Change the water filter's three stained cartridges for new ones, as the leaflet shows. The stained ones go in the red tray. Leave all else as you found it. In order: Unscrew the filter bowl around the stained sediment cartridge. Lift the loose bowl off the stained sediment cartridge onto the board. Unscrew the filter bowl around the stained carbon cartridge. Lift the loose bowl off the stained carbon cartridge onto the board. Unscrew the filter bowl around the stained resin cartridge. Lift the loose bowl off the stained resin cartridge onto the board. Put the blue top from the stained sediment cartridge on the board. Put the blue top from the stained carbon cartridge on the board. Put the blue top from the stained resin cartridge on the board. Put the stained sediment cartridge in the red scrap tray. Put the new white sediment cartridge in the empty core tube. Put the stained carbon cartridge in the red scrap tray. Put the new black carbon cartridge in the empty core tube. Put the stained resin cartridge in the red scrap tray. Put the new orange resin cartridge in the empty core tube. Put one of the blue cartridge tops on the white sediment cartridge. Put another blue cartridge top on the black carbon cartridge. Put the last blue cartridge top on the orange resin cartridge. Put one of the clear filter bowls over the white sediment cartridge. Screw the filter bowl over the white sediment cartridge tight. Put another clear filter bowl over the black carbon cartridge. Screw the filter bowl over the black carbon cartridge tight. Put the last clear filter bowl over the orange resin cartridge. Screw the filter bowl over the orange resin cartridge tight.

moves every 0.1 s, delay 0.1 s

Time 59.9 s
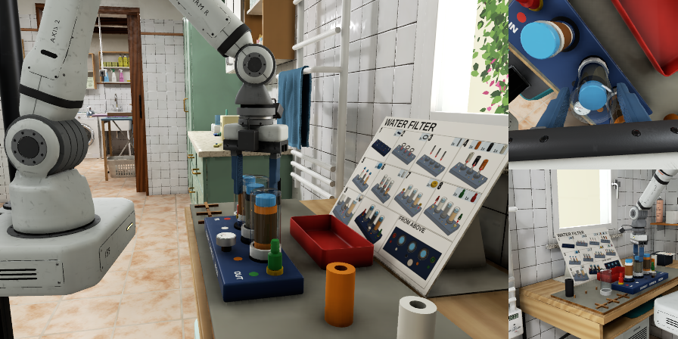C511 R502545428499600499586500450060e431427433

R500500501500553500500
R500500501499533500500
R500500500499512500500
hold
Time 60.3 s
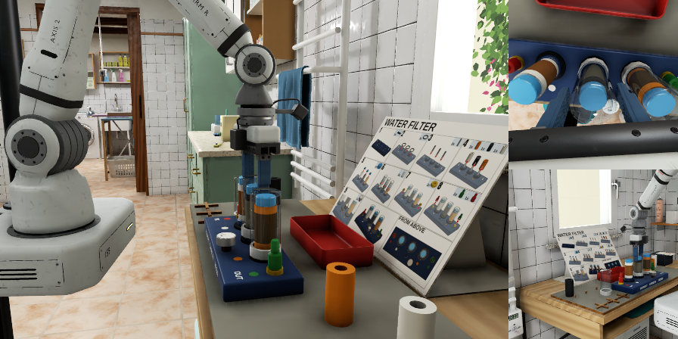C511 R502545427499600499534500406060e432427433

R500500500500500500482
hold
hold
hold
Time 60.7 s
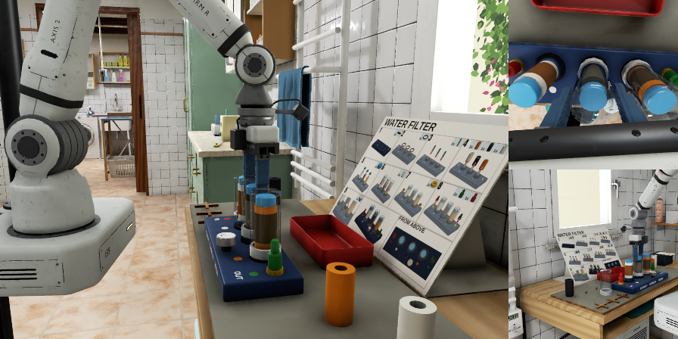C511 R502545427499600499532499405052e432427433

hold
hold
R500499499500479500500
R500499499501457500500
R500499499501448500500
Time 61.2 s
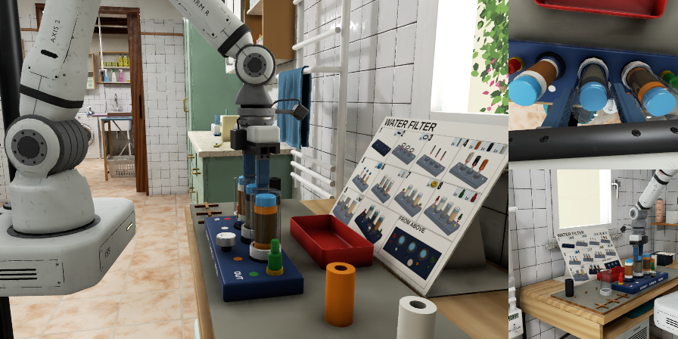C511 R502545428499600499551499414051e432427433

R500499499501448500500
R500499500501448500500
R500499500501448500500
R500499500501448500500
